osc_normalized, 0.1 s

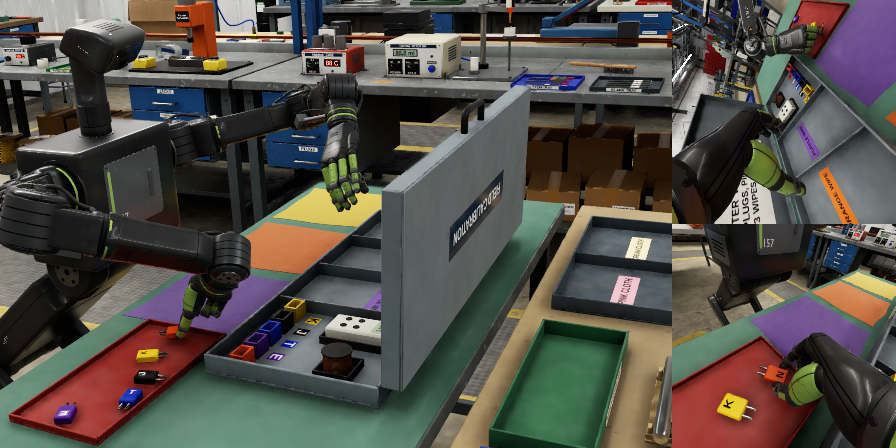R 347 -211 30, -41 -23 -88, -48 88 0, 11, tips 15 29 124, 16 64 125, 6 45 63, -10 43 56, -22 42 51. L 525 130 182, 41 1 -91, -2 100 1, 90, tips 15 6 124, 21 -99 126, 4 -100 126, -13 -100 122, -28 -100 105. Base. Camera 1184 -1250 679, -42 84 -34, 90 44 -5

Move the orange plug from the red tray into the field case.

[0.004, 0.001, 0.059, 0.007, -0.002, -0.007, 1.00, 0.000, 0.000, 0.000, 0.000, 0.000, 0.000, 0.000, 0.000, 0.000, 0.000, 0.000, 0.000, 0.000, 0.000, 0.000, 0.000, 0.000, 0.000, 0.000, 0.000, 0.000, -0.88, 0.000, 0.000, 0.000, 0.000, 0.000, 0.000, 0.000, 0.000, 0.000, 0.000, 0.000, 0.000, 0.000, 0.000, 0.000, 0.000, 0.000, 0.000]
